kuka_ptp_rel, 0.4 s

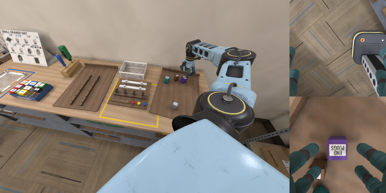R joints 78 85 -94 57 -92 74 -5, 349 -713 892, -7 -16 -98, -93 38 0, 50, tips 19 -33 131, 19 34 131, -19 33 131, -19 -33 131. L joints 3 105 18 105 -70 106 -70, 377 425 1143, 0 0 -100, 0 -100 0, 112, tips 19 66 131, 19 -66 131, -19 -66 131, -19 66 131. Torso joints 706. Base. Head -41 53. Camera 108 -50 1398, 45 -40 -80, -66 -75 0

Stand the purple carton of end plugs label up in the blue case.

R: PTP_REL {A1 -0.69, A2 -0.16, A3 -0.28, A4 -0.27, A5 0.51, A6 -0.83, A7 -0.09}
R: GRIP(46.1)
R: SET_thumb({thumb_x 0.0, thumb_y 1.3, thumb_z -0.1})
R: SET_index({index_x 0.0, index_y -0.9, index_z -0.1})
R: SET_middle({middle_x 0.0, middle_y -1.0, middle_z -0.1})
R: SET_ring({ring_x 0.0, ring_y 0.7, ring_z -0.1})
